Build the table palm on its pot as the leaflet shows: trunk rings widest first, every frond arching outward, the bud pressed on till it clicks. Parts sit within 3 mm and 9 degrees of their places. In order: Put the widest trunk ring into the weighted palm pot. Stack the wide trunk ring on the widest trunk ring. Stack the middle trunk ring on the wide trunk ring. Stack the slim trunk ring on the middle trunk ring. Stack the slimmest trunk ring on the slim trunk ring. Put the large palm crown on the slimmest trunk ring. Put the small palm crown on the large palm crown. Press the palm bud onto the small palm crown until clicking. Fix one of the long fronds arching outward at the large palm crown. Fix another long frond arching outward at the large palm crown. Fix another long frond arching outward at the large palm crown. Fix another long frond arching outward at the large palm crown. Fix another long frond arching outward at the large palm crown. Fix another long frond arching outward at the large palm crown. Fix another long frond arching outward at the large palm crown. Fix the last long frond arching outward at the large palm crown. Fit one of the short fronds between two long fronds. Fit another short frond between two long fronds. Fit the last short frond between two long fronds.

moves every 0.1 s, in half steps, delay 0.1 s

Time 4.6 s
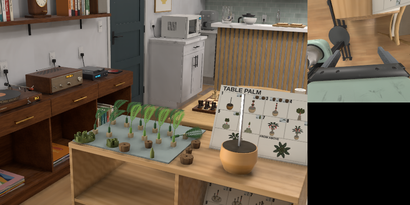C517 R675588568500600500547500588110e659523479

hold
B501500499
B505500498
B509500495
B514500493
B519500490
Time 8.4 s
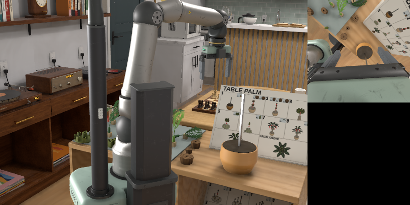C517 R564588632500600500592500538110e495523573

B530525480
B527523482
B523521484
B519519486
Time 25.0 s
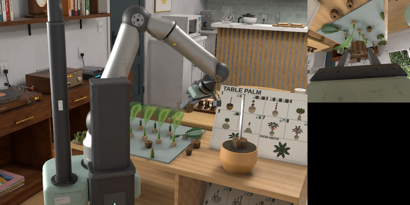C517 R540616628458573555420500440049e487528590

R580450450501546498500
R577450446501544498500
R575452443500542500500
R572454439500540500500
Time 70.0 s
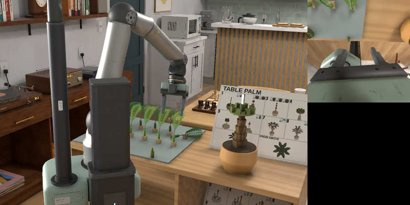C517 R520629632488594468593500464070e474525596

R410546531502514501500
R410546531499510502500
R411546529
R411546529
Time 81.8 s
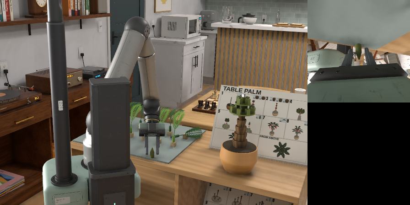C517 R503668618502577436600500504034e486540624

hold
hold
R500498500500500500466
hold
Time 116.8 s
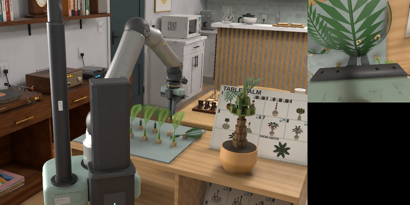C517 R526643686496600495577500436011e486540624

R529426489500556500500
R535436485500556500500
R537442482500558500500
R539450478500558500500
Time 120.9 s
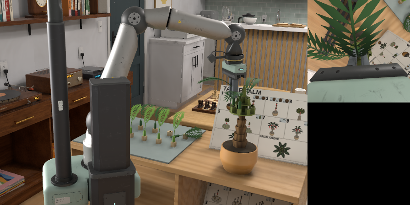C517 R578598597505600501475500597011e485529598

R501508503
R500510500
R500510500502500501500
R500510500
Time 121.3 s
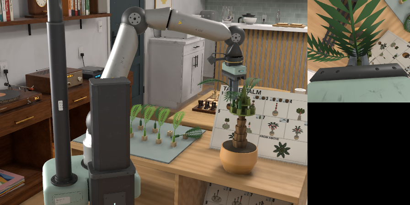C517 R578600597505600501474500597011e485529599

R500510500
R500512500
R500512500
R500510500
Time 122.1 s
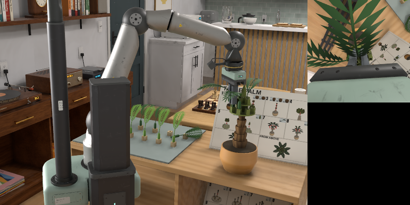C517 R578605597505600502475500597011e486529599

hold
hold
R500500500500500500514
R500500500500500500506
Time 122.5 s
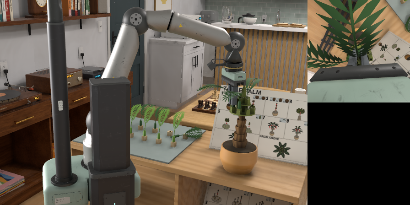C517 R578605597505600502475500597011e486529600

hold
hold
R500494500
R500474500
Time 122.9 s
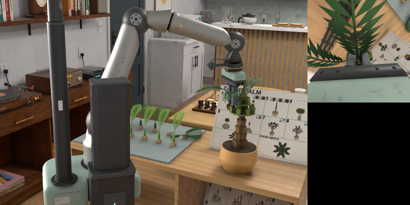C517 R578605597505600502475500597017e486529600

R501456498500498500500
R503450499499494502500
R503452506499490502500
R499458527500484500500
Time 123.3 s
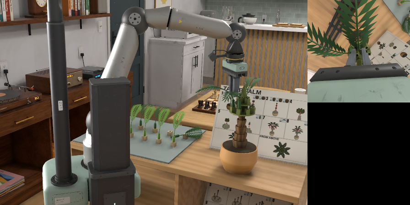C517 R579596597505600501472500596017e486529599

R493464551500476500500
R482476579500466500500
R470488597500460500500
R457498600500454500500
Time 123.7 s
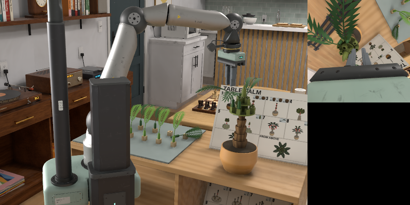C517 R576589611504600502452500588017e484529600

R451506598500450500500
R445510596500446500500
R442514589499444502509
R438518585499442502500
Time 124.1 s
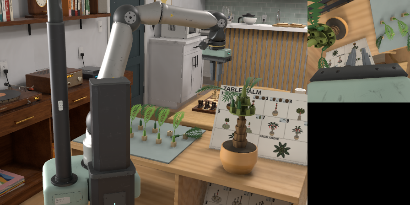C517 R565590632503600503422501562017e478527600

R434520578500442500500
R432520570500442500500
R432522566502440501500
R434522562502440501500
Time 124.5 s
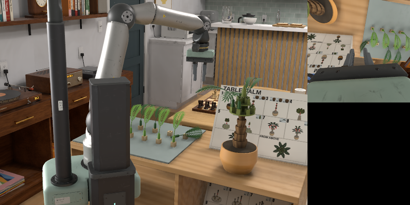C517 R550595649501600504402500521026e473526600

R432522558499442502500
R429524555499442502500
R429524550500442500500
R428524545500442500500
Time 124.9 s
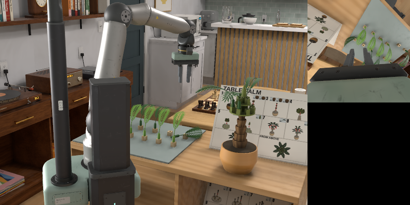C517 R535600662499600503403500476026e470526600

R428524545500442500500
R427526542500442500500
R425526537500442500500
R424526534500442500500
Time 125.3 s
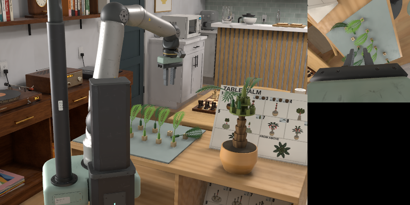C517 R519606672498600502423500436026e467525600

R423528533500442500500
R424528531500442500500
R420528529500440500500
R419530527500440500500
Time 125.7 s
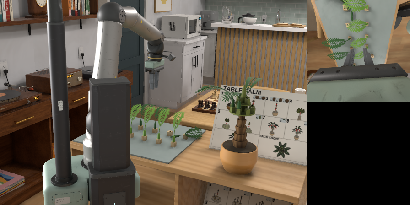C517 R502612679498600501460500409026e464525601

R418532526500442500500
R415532522500442500500
R414534519500442500500
R411536517500442500500
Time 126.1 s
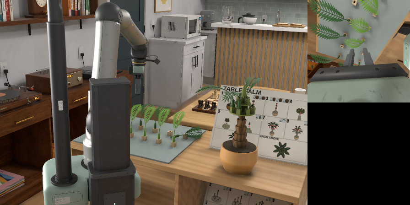C517 R483619684498600500505500400026e461526603

R408540518500442500500
R405542514500442500500
R405546512500444500500e491508525
R404550509502446501500
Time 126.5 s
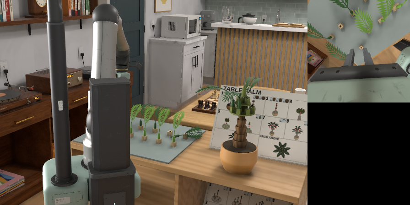C517 R462628688499600499548500412026e458527608

R408554506502448501500
R408558502500452500500
R418566501500458500500
R436574499502464501500
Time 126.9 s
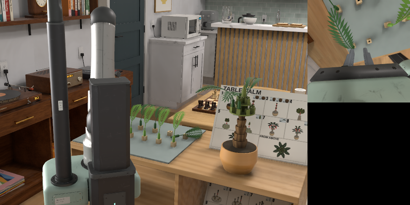C517 R442641689499600498577500437026e455530615

R455574498502470501500
R478562499500480500500
R496542500
R502520501500498500500
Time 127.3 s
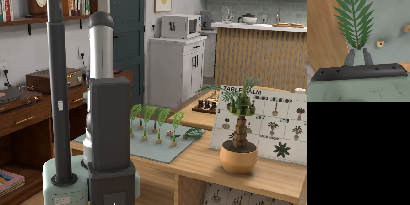C517 R433656689499600498588500453026e451535625

hold
hold
R500516500
R500532500
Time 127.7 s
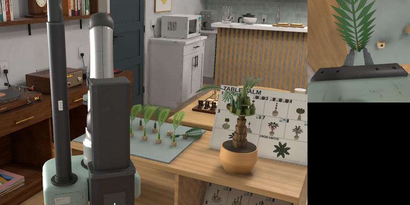C517 R434657689499600499588500453026e451536627

R500536500
R501528498502500501500
R500518500
R500506500
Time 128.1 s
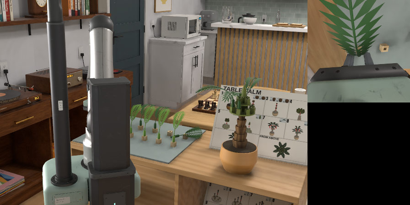C517 R434664689499600499588500453026e450538631

hold
R500500500500500500474
hold
hold
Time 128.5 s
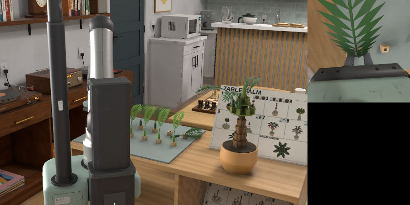C517 R434665689499600499588500453011e450539631

hold
R500498500
R500482500
R500466500
R503458499
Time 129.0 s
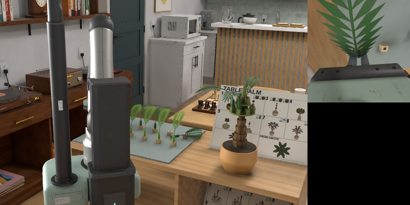C517 R434662689499600499588500453011e451538630

R512456500
R540452497
R569448494
R585446490
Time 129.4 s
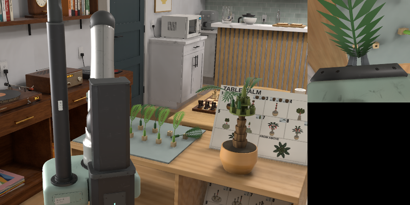C517 R440652688499600499588501453011e453534623

R592448486
R595450486
R595450484
R595450481500502500500
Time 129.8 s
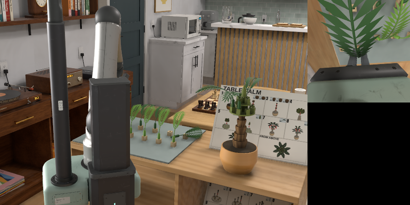C517 R460640685499600499588501453011e459529613

R596452479500506500500
R594452478498512499500
R593452476498516499500
R594454474500518500500
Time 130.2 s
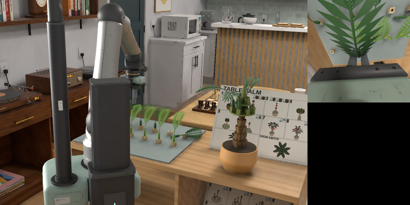C517 R481629680498600499585501448011e463526605

R593454471500520500500
R592454468501522498500
R592454468499524497500
R591454468498524499500
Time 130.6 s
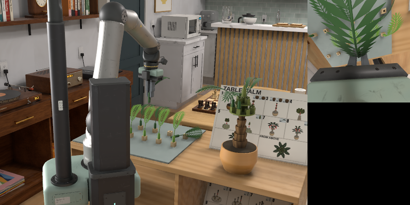C517 R502619674499600500576501435011e466525599

R592456466500524500500
R592456461501526498500
R591458459501526498500
R589458458500526500500
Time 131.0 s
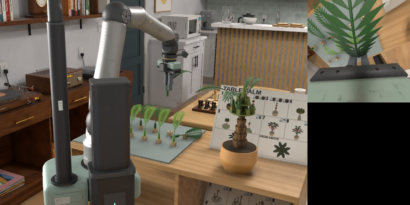C517 R522609665499600500562501421011e469525597

R588458455500524500500
R588460452498524499500
R586460451498524499500
R587460449501522498500
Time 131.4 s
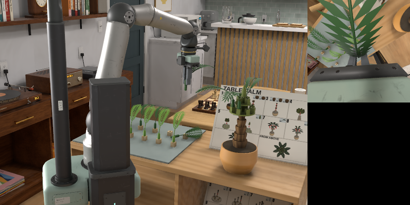C517 R542600655499600500545501411011e473526598

R586462447501520498500
R584464443500518500500e539510503
R583466440500518500500
R583468436500514500500
